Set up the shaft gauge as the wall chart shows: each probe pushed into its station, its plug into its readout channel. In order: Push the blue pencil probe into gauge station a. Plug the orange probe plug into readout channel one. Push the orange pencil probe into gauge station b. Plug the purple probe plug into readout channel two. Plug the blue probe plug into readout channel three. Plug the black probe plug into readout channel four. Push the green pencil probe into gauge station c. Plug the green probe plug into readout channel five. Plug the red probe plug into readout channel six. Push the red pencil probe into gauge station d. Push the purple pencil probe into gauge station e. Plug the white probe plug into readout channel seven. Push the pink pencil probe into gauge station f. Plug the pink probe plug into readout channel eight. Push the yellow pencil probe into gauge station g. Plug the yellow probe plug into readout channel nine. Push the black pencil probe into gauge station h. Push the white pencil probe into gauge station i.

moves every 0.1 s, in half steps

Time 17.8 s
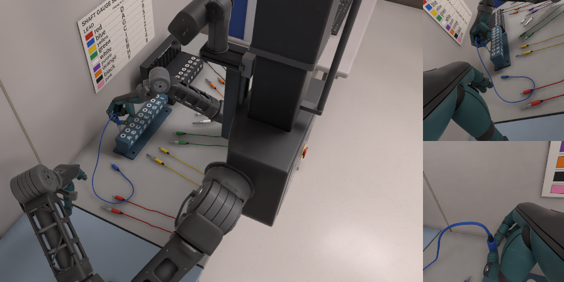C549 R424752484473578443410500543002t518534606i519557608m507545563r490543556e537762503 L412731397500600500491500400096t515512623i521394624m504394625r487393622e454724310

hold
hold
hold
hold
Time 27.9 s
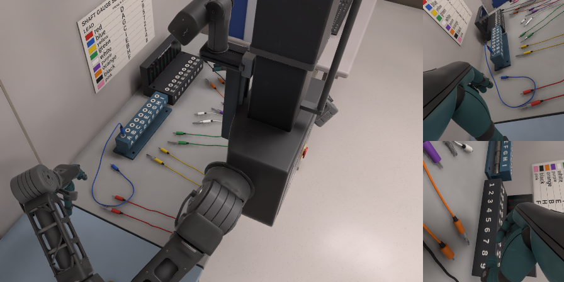C549 R517769588457567560416495445011t518528606i517566608m507543574r490540566e608749505 L412731397500600500491500400096t515512623i521394624m504394625r487393622e454724310

R505566504521490502500
R501546503514492501500
R502524501
R500508500503500499500
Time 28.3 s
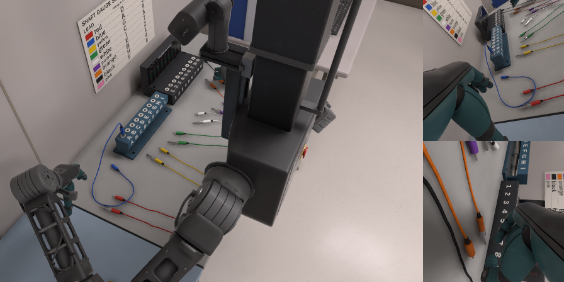C549 R517777588453562563419499441011t518528606i517566608m507543574r490540566e606752500 L412731397500600500491500400096t515512623i521394624m504394625r487393622e454724310

R500500500
hold
hold
hold
R499502502t499501500i500498500
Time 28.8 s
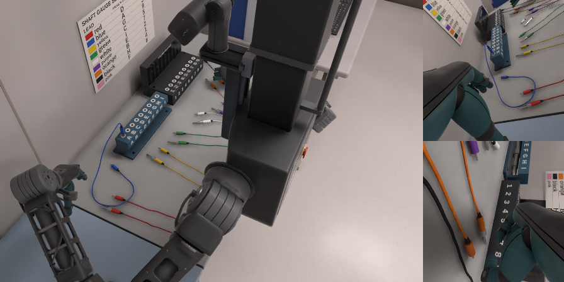C549 R517777588454562564419500441011t518528606i517566608m507543574r490540566e606752500 L412731397500600500491500400096t515512623i521394624m504394625r487393622e454724310

R499506504t500504499i501496499m500500498r500500499
R496508505t500502500i500498500m500501500r500500501
R496510505500502500500t501505499i501496499m500500498r500500498
R496510505t500499500i500499500m500500501r500500501
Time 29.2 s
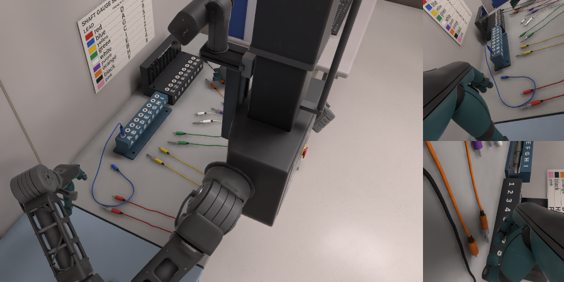C549 R516779590454562564418500442005t518532606i518562607m507543572r490540565e605752501 L412731397500600500491500400096t515512623i521394624m504394625r487393622e454724310

R497510503t500499501i500501501
R496508505
R496508505500502500500
R496510505
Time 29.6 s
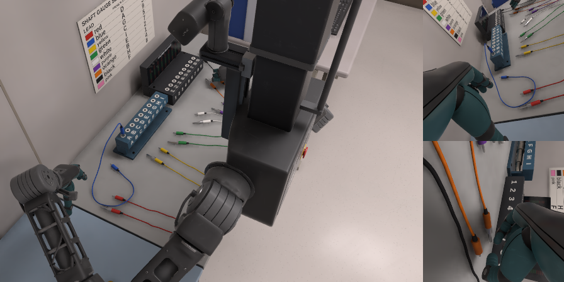C549 R516781590455562564418500442008t518530607i518564608m507543574r490540566e604753501 L412731397500600500491500400096t515512623i521394624m504394625r487393622e454724310

R497512503
R497510501
R500510500
R500512500
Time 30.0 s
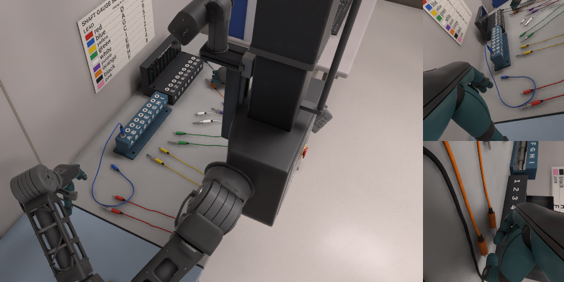C549 R515784591455562565418500443008t518530607i518564608m507543574r490540566e603754501 L412731397500600500491500400096t515512623i521394624m504394625r487393622e454724310

R499512502
R499510502
R499508502
R498508499
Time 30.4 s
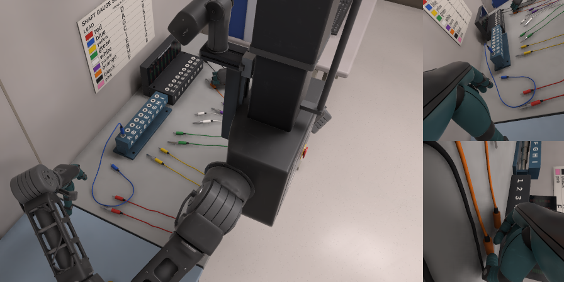C549 R515786591455562565418500443008t518530607i518564608m507543574r490540566e603754501 L412731397500600500491500400096t515512623i521394624m504394625r487393622e454724310

R498508499
R500510500
R500510500
R500500500
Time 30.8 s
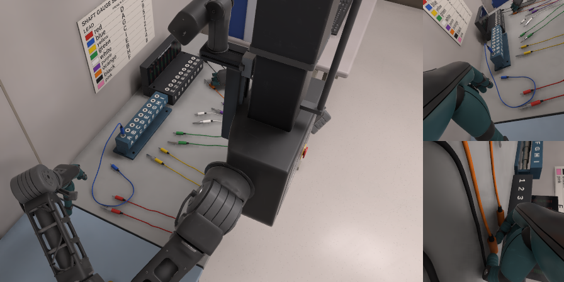C549 R515787591455562565418500443008t517531606i518564608m507543574r490540566e602755501 L412731397500600500491500400096t515512623i521394624m504394625r487393622e454724310

hold
hold
hold
Rt500499500
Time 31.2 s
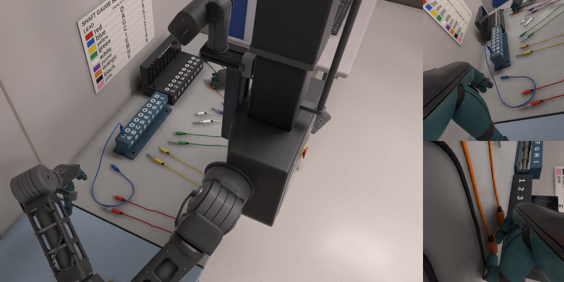C549 R515787591455562565418500443008t517530607i518564608m507543574r490540566e602755501 L412731397500600500491500400096t515512623i521394624m504394625r487393622e454724310

hold
hold
R506498496t500501500
R510498496t500501500
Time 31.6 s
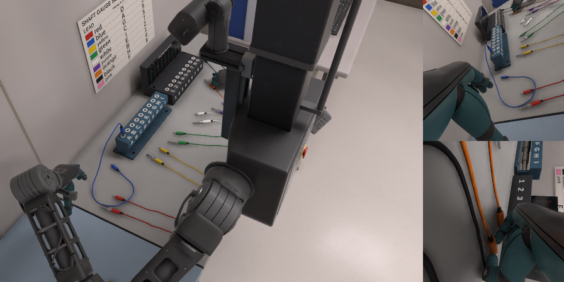C549 R515787591455562565418500443009t517530607i518564608m507543574r490540566e603754500 L412731397500600500491500400096t515512623i521394624m504394625r487393622e454724310

R508502497
R501504498
R498504499
hold
Rt500505500i500495500
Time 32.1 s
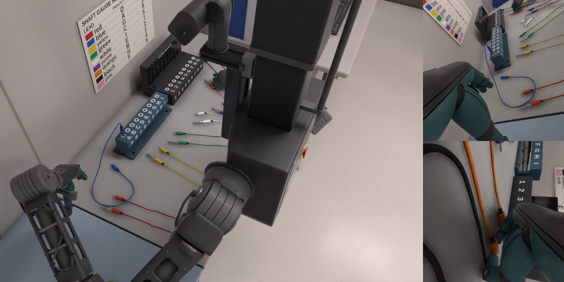C549 R516787591455562565418500443008t517530606i518564608m507543574r490540566e603754500 L412731397500600500491500400096t515512623i521394624m504394625r487393622e454724310

hold
Rt501504500i501495500
Ri501495500
Rt501500498i501497498
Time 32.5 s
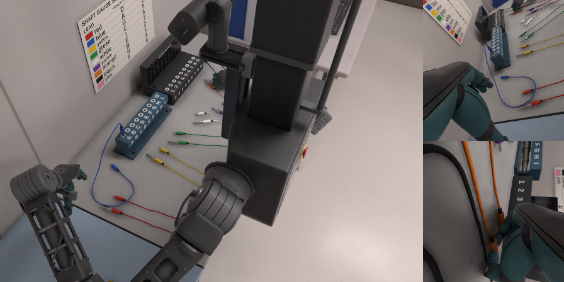C549 R516787591455562565418500443002t517534607i518559609m507543574r490540566e603754500 L412731397500600500491500400096t515512623i521394624m504394625r487393622e454724310

Rt501507496i501491495m500500498r500500497
Rt502514492i503485491m500500497
Rt502515492i503485491m500500497r500500497
Rt502515492m500500497r500500497
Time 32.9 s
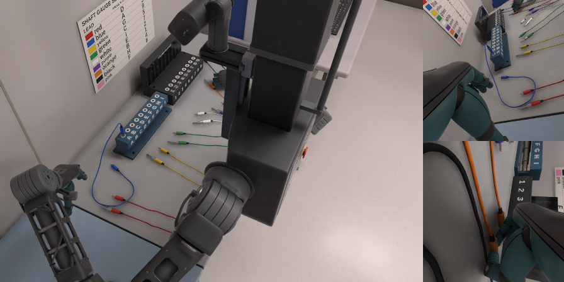C549 R516787591455562565418500443001t517535606i519558608m507543571r490540563e603754500 L412731397500600500491500400096t515512623i521394624m504394625r487393622e454724310

Ri503484491m500500497r500500497
R500498500m500500497r500500497
R499484502t502515491m500500497r500501497
R499464504t501514492i502485491m500500497
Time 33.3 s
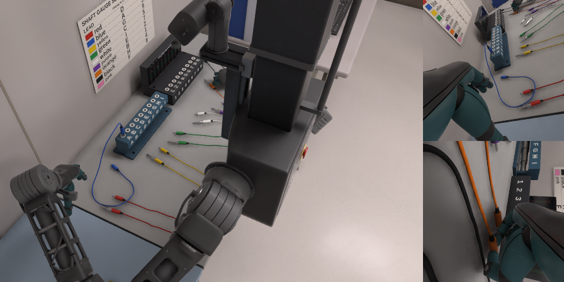C549 R516785591455562565418500443001t518535606i519558609m507544567r490541559e603754500 L412731397500600500491500400096t515512623i521394624m504394625r487393622e454724310

R495446502498500499500t501510495i501489494m500500497r500501497
R493440495492504499500t501507496i501492495m500500497
R494440489479512498500m500501498r500501498
R491442484471516497500
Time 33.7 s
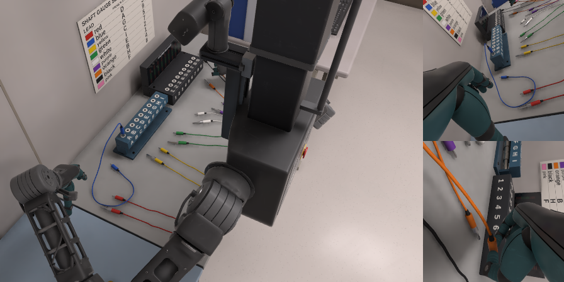C549 R515772589459569560415495448001t518534606i519557608m507544563r490542556e606751504 L412731397500600500491500400096t515512623i521394624m504394625r487393622e454724310

R490442483468516498500m500501499r500502499
R490442481467516497500
R487444478467516497500
R484448476469516496500
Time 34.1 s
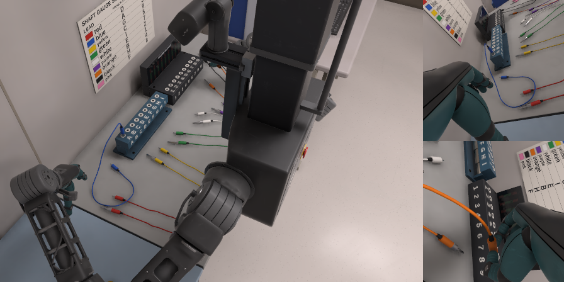C549 R512760584467583546409485461002t518534606i519557608m507545563r490544555e607747510 L412731397500600500491500400096t515512623i521394624m504394625r487393622e454724310

R478452474469516496500
R471458471467516497500
R465464469467516497500
R461472467467516497500
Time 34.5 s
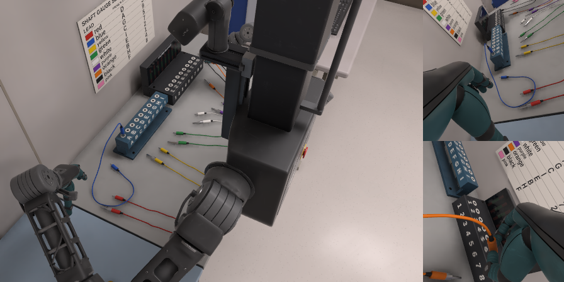C549 R506751576473592528405480477002t518534606i519557608m507545563r490544555e605743517 L412731397500600500491500400096t515512623i521394624m504394625r487393622e454724310

R457478468468516498500
R455484467468516498500e485482533
R453488466467516497500
R455490467467516497500t500510496i501491495
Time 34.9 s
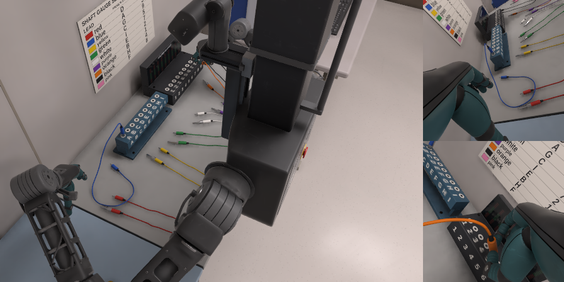C549 R496748568477597507403478494002t518534606i519557608m507545563r490544555e601740524 L412731397500600500491500400096t515512623i521394624m504394625r487393622e454724310

R455490467468516498500t500508496
R453490466468516498500
R453490466468516498500i501492496
R454492469468516498500
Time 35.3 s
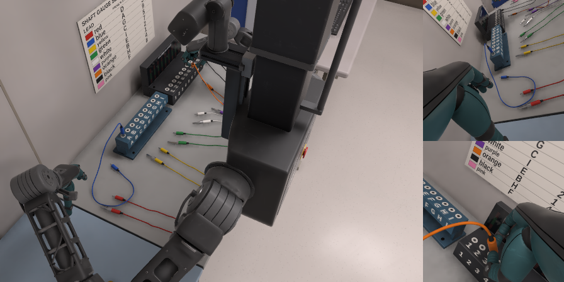C549 R485746560479597486403480511002t518534606i519558608m507545563r490544555e595738530 L412731397500600500491500400096t515512623i521394624m504394625r487393622e454724310

R452496468467516497500
R451502472467516497500
R448508479468516498500
R449518488468516498500
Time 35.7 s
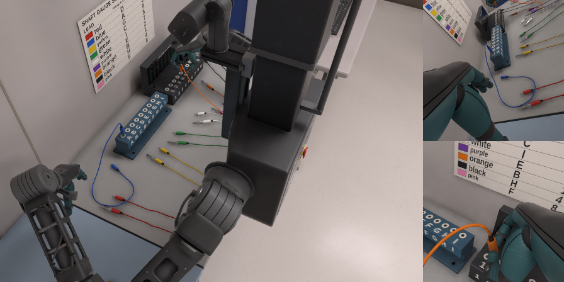C549 R474747554478591465405487527002t518534606i518558608m507545563r490544555e589737535 L412731397500600500491500400096t515512623i521394624m504394625r487393622e454724310

R449528497469516496500
R453538505469516496500
R457542511468516498500
R463546511472514500500
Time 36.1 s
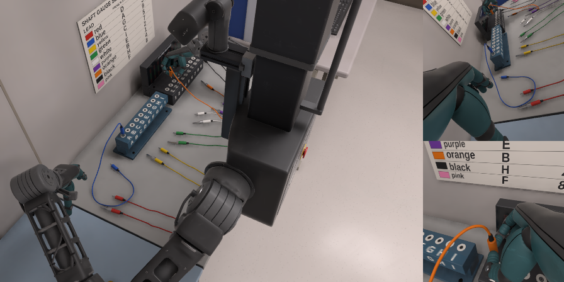C549 R464755555475581446408497540002t518534606i518558608m507545563r490544555e580740536 L412731397500600500491500400096t515512623i521394624m504394625r487393622e454724310

R466552510483508500500
R472552506492504499500
R479544504
R490530503
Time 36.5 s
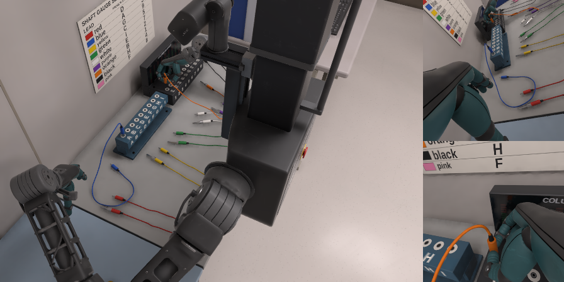C549 R459765556474577442409501542002t518534606i518558608m507545563r490544555e573744534 L412731397500600500491500400096t515512623i521394624m504394625r487393622e454724310

R497512501
hold
hold
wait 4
R500502500
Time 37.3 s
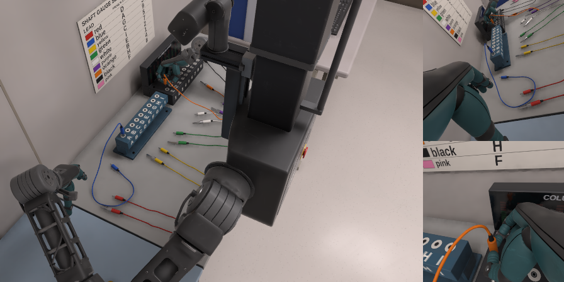C549 R459766556473577443409500542002t518534606i518558608m507545563r490544555e573744534 L412731397500600500491500400096t515512623i521394624m504394625r487393622e454724310

R504506500499502504500
R507510499498502506500
R507510499498500506500
R504508500
